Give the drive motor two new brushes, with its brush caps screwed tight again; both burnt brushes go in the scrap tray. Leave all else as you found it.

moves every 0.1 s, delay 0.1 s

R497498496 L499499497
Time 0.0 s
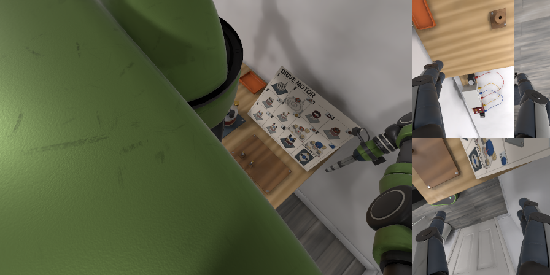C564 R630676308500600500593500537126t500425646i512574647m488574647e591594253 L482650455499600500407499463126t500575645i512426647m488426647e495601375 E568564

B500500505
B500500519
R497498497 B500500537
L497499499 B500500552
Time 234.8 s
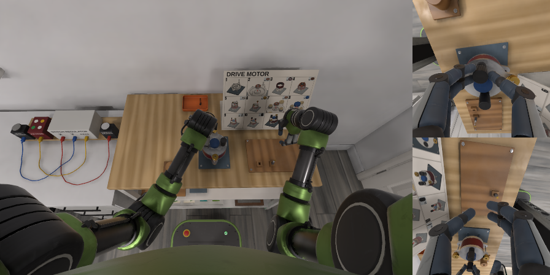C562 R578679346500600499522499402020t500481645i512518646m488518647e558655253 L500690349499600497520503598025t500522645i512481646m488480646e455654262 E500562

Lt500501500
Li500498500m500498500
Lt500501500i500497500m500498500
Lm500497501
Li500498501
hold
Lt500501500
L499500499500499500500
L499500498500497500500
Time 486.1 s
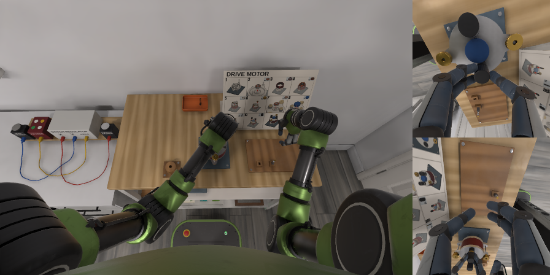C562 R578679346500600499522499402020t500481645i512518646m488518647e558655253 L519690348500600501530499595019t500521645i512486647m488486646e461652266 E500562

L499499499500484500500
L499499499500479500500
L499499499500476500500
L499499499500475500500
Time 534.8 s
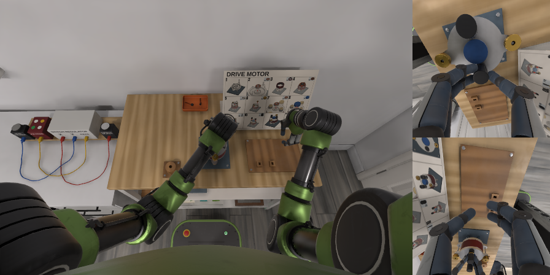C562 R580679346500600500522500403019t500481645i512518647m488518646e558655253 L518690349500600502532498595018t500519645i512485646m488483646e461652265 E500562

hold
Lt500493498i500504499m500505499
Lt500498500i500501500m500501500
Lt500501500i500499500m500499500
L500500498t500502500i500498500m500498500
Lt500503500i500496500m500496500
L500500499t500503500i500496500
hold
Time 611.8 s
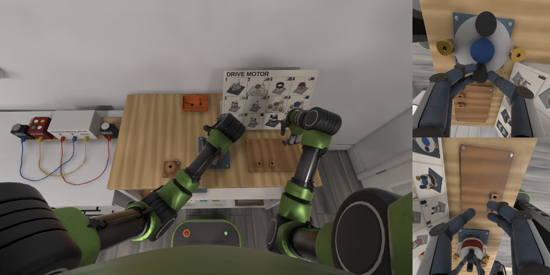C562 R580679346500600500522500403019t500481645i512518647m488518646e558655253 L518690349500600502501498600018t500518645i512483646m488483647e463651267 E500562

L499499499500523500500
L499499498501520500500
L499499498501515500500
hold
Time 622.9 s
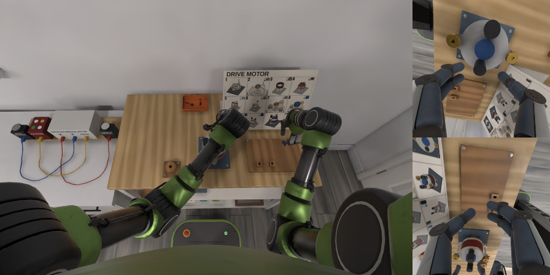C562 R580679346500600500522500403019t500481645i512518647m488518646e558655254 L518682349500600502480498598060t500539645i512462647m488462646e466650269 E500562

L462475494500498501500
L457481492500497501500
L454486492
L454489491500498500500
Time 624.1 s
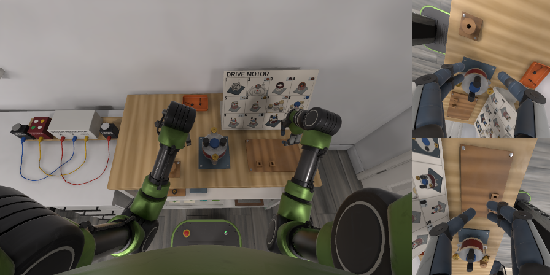C562 R580679347500600500522500403019t500481645i512518647m488518646e558655254 L476668343500600502475498597060t500539645i512462647m488462646e450655257 E500562

L455498494
L461498494
L470499495
L479499497
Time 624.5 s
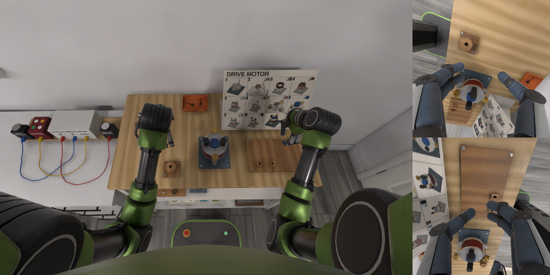C562 R580679347500600500522500403019t500481645i512518647m488518646e558655254 L461668342500600502474498596060t500539645i512462647m488462646e447655252 E500562

L487500498
hold
hold
hold
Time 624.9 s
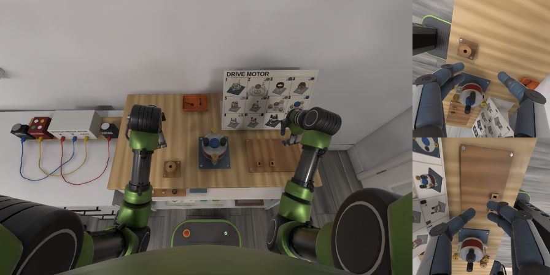C562 R580679347500600500522500403019t500481645i512518647m488518646e558655254 L455667341500600502474498596060t500539645i512462647m488462646e447655251 E500562

L500499499
hold
hold
hold
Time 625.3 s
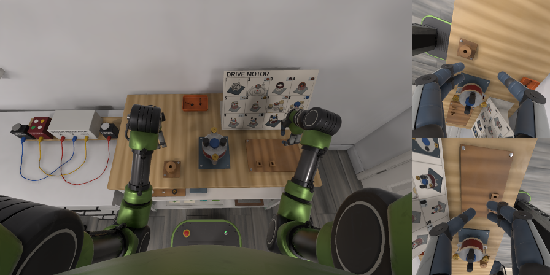C562 R580679347500600500522500403019t500481645i512518647m488518646e558655254 L455667341500600502474498596060t500539645i512462647m488462646e446655251 E500562

hold
hold
L500500499
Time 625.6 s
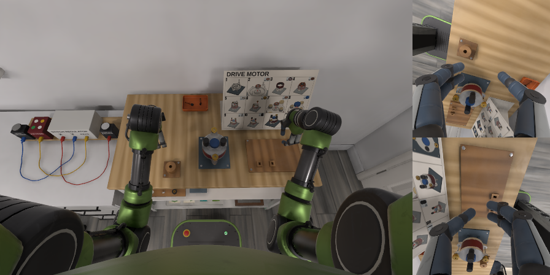C562 R580679347500600500522500403019t500481645i512518647m488518646e558655254 L455667341500600502474498596060t500539645i512462647m488462646e446655251 E500562

hold
hold
hold
L500499499
done
